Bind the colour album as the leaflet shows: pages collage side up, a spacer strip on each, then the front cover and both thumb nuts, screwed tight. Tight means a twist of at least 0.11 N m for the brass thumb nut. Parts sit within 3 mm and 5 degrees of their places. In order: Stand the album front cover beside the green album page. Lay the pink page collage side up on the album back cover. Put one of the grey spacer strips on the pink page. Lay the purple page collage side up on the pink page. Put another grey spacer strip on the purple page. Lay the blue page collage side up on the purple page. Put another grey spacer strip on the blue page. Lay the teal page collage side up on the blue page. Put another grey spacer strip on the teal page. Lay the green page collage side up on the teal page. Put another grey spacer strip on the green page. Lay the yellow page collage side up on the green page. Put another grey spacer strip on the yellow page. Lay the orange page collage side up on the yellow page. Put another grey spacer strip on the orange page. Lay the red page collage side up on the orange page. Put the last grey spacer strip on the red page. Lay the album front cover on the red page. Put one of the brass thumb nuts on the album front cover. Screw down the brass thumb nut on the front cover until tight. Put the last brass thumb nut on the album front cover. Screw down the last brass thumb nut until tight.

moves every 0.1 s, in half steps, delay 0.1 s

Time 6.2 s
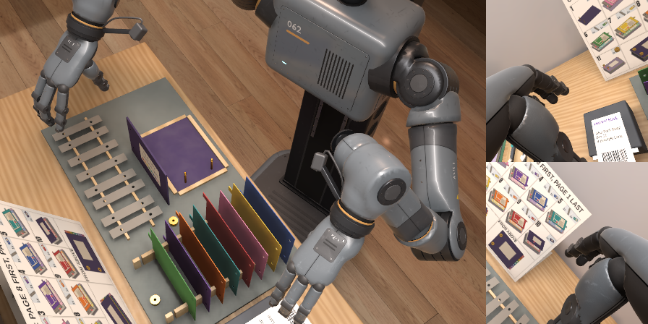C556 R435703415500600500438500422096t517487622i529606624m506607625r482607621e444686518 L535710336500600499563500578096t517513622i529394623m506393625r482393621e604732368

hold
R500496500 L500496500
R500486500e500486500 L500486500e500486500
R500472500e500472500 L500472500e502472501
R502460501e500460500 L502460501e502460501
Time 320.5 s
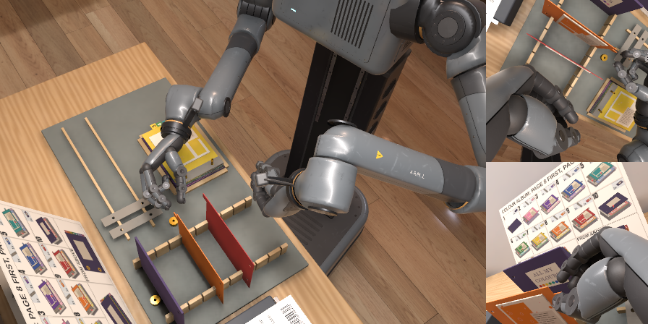C556 R478744390540534415410495456014t517532624i525562625m506562624r487540566e521733521 L519711386470536588505408539005t517464624i524442624m506442624r486442621e623693371

R497502489
R499504486
R502504485
R505504487
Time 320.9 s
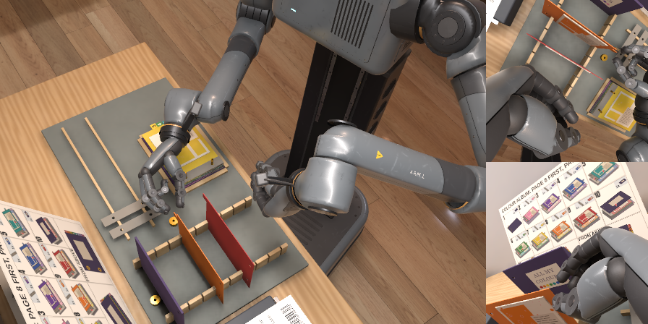C556 R478745387540534415411495456014t517532624i525562625m506562624r487540566e521734518 L519711386470536588505408539005t517464624i524442624m506442624r486442621e623693371

R507504488
R508506486
R506506485
R506506485
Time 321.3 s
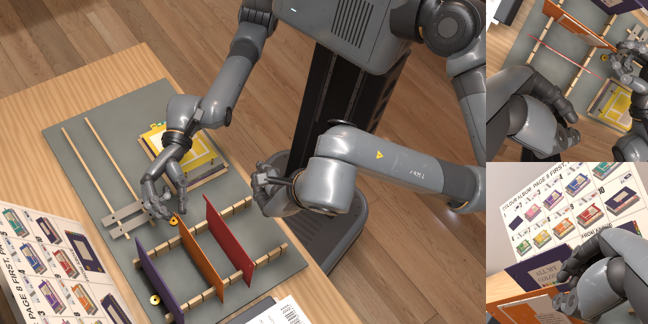C556 R479746384540534415411494456014t517532624i525562625m506562624r487540566e522734515 L519711386470536588505408539005t517464624i524442624m506442624r486442621e623693371

R508506486
R510506487
R508504491
R504502493
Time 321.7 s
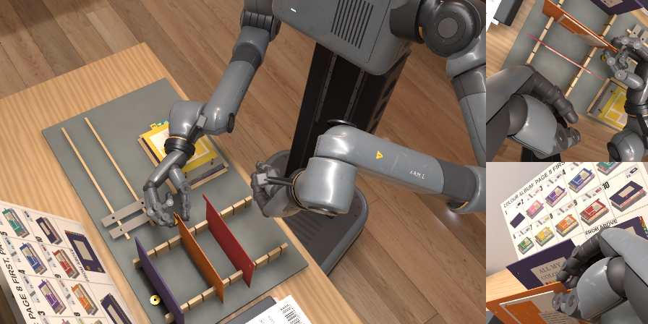C556 R481747381540534415411495456014t517532624i525562625m506562624r487540566e523734513 L519711386470536588505408539005t517464624i524442624m506442624r486442621e623693371

hold
hold
hold
Rt500505500i500495500m500495500
hold
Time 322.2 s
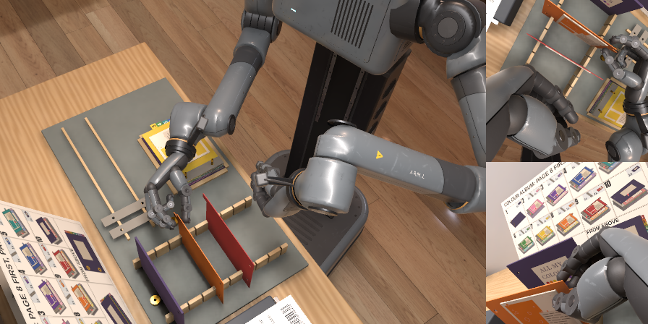C556 R481747381540534415411495456012t517533624i525561625m506561624r487540566e524735512 L519711386470536588505408539005t517464624i524442624m506442624r486442621e623693371

Rt500505500i499495500m500495500
Rt500505500i499495500m500495500
Rt500500499i499495500m500495500
Rt500499500i500495500m500495500
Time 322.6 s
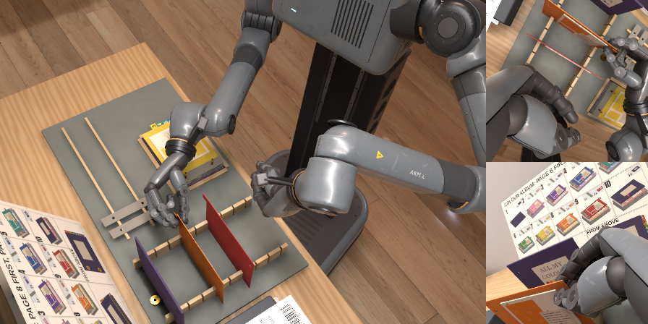C556 R481747381540534415411495456001t517537624i524554625m506554625r487540566e524735512 L519711386470536588505408539005t517464624i524442624m506442624r486442621e623693371

Rt501509497i500496498m500498498r500500499
Rt503523492i499491495m500493495r500500497
Rt504533484i499486492m500488492
Rt505533484i499485493r500500497
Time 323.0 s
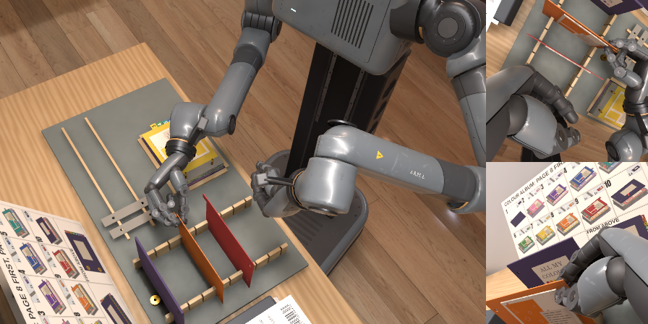C556 R481747381540534415411495456000t516540623i524552624m506552623r487540564e524735512 L519711386470536588505408539005t517464624i524442624m506442624r486442621e623693371

Rm500487492r500500497
Rt505531484i499484492r500500497
Rr500500497
Rr500500497
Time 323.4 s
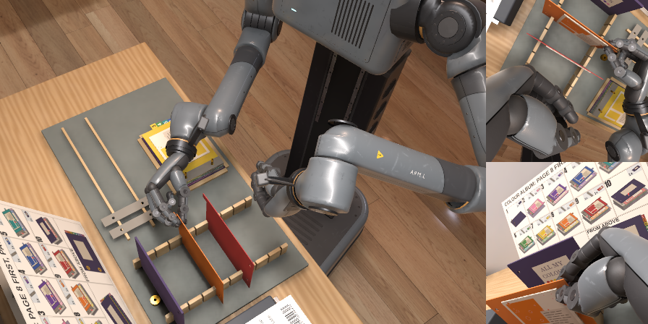C556 R481747381540534415411495456000t516540623i524552624m506552623r487540560e524735512 L519711386470536588505408539005t517464624i524442624m506442624r486442621e623693371

hold
R497498501
R497494498r500501499
R497484498
R496476500498500499500
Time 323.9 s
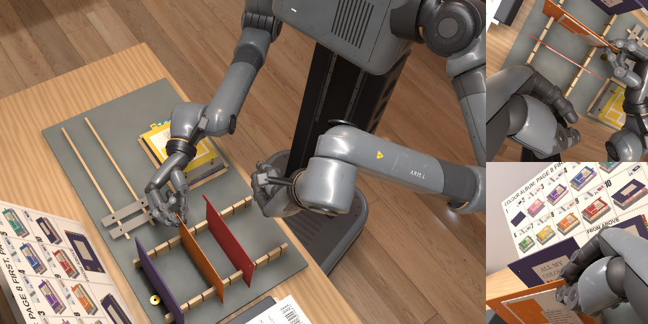C556 R481747381540534415411495455000t516540623i524552624m506552623r487540558e524735512 L519711386470536588505408539005t517464624i524442624m506442624r486442621e623693371

R496470500r500501499
R497468501e495500502
R497464501e489502503
R499466502e483502506
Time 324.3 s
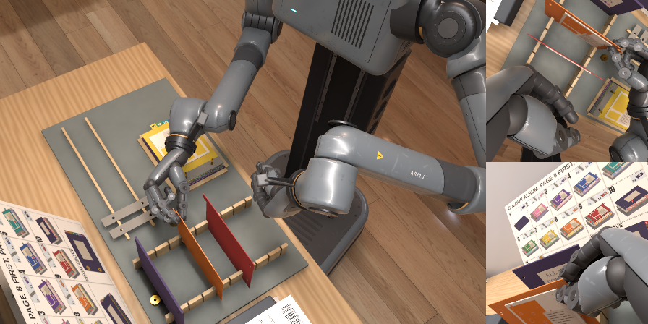C556 R481741380540534415411495456000t516541623i524553624m506552623r487542557e523735512 L519711386470536588505408539005t517464624i524442624m506442624r486442621e623693371

R497468505e475500511
R494470510e469500519
R482474527e457496535
R469480547e453492551
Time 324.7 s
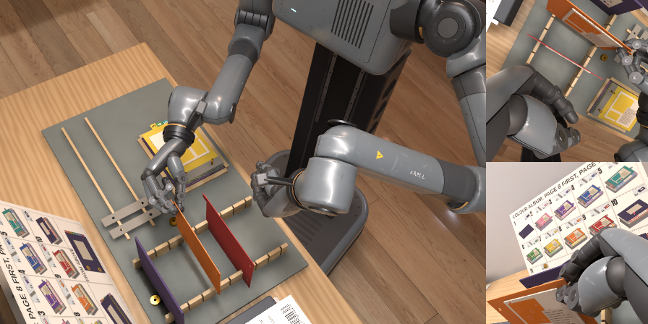C556 R480735382540534415411495456000t516541623i524553624m506552623r487542557e518735514 L519711386470536588505408539005t517464624i524442624m506442624r486442621e623693371

R457488563e454484566
R452496572e454476573
R449496574e454468577
R449496574e454462577
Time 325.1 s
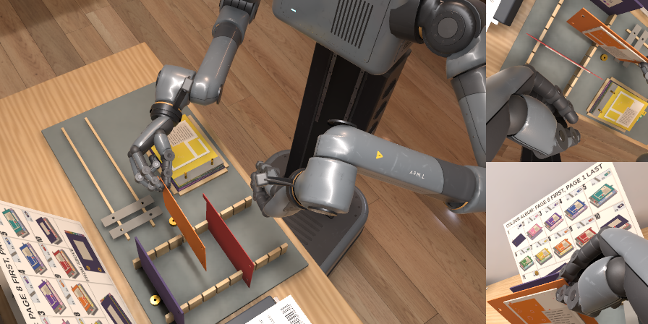C556 R470732396540534415411495456000t516541623i524553624m506552623r487542557e506730531 L519711386470536588505408539005t517464624i524442624m506442624r486442621e623693371

R449494574e454454577
R449494574e452446576
R450496573501500498500
R454498568502500497500
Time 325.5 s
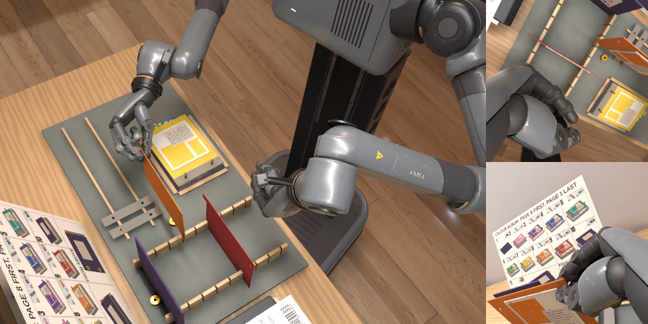C556 R461731410540534415411495456000t516541623i524553624m506552623r487542557e499722544 L519711386470536588505408539005t517464624i524442624m506442624r486442621e623693371

R466498556507500492500
R480500548512500484500
R492502539517502478500
R498504531519502474500
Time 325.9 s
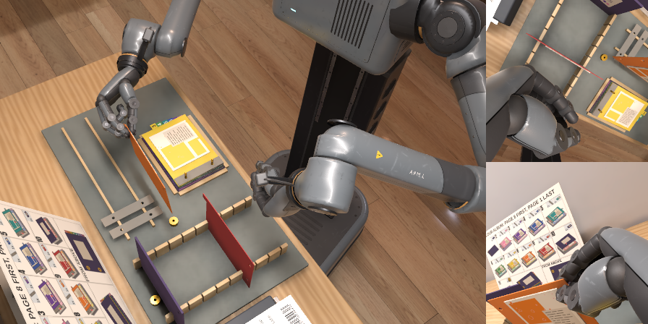C556 R453730424543535417410506456000t516541623i524553624m506552623r487542557e489705558 L519711386470536588505408539005t517464624i524442624m506442624r486442621e623693371

R503504527520502472500t506531484m500487493r500501499
R503504527521500471500
R504502525523500472500
R502504524522502473500
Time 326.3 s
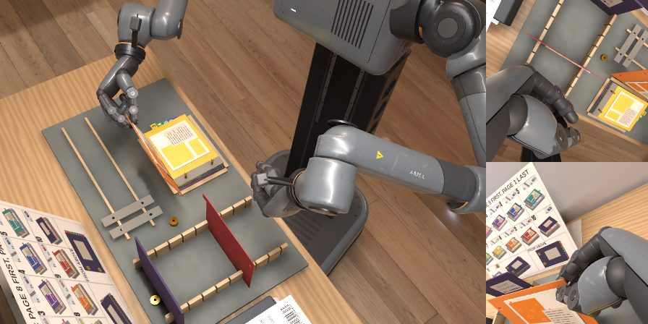C556 R453731430549537421413528459000t516541623i524553624m506552623r486543556e484697561 L519711386470536588505408539005t517464624i524442624m506442624r486442621e623693371

R501504526520502472500e461432508
R503504527521500471500e465434505
R504508525523500472500e475452500
R503514523522500473500
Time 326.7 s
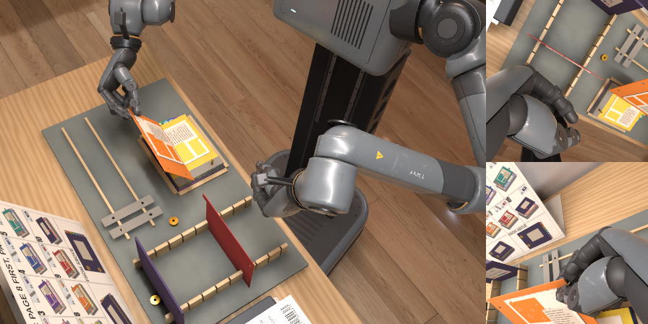C556 R454732436557538428423555468000t516541623i524553624m506552623r486543556e476682563 L519711386470536588505408539005t517464624i524442624m506442624r486442621e623693371

R504520521520500472500
R506522517520500472500
R506524517523502472500
R506526517523502472500
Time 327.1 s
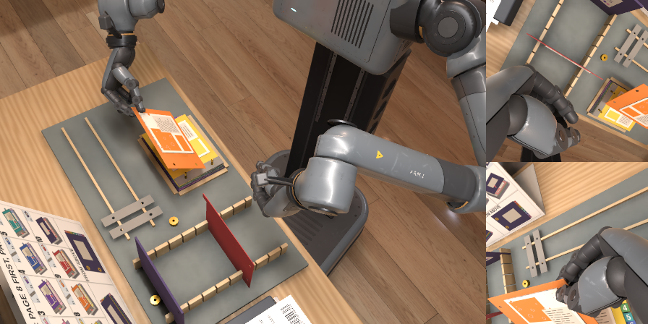C556 R455736440564537432434572477000t516541623i524553624m506552623r486543556e472678561 L519711386470536588505408539005t517464624i524442624m506442624r486442621e623693371

R506526517520500472500
R508524518520500472500
R508524518522500473500
R507526516522500473500
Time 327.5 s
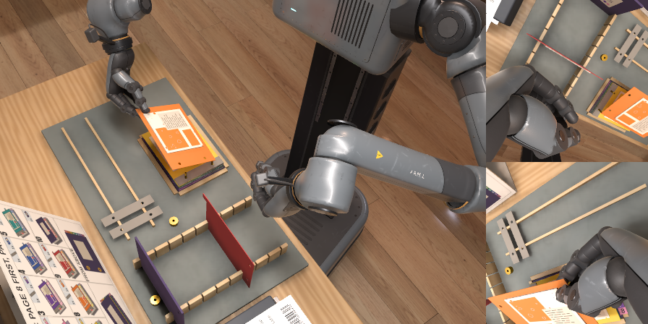C556 R457742445571532438454588492000t516541623i524553624m506552623r486543556e468677557 L519711386470536588505408539005t517464624i524442624m506442624r486442621e623693371

R503528511520502472500
R501528507519502474500
R500528504518500476500
R497528501516500479500
